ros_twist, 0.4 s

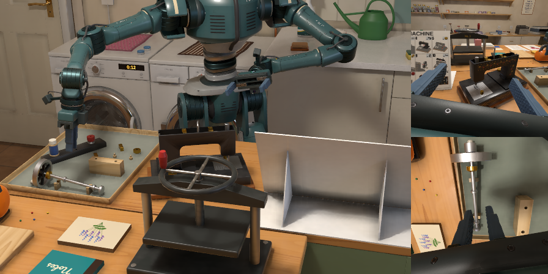R 447 -648 142, 6 -14 -99, -90 43 -11, 22. L 414 -72 229, 76 -64 -6, -64 -74 -21, 110. Base. Camera 2088 -742 888, -87 27 -42, 31 95 -3

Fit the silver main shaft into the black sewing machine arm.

right_twist: {linear: {x: -0.013, y: -0.075, z: -0.087}, angular: {x: -0.13, y: -0.09, z: -0.38}}
right_gripper: {position: 0.022}
left_twist: {linear: {x: 0.000, y: 0.000, z: 0.000}, angular: {x: 0.00, y: 0.00, z: 0.00}}
left_gripper: {position: 0.110}
cmd_vel: {linear: {x: 0.000, y: 0.000}, angular: {z: 0.000}}
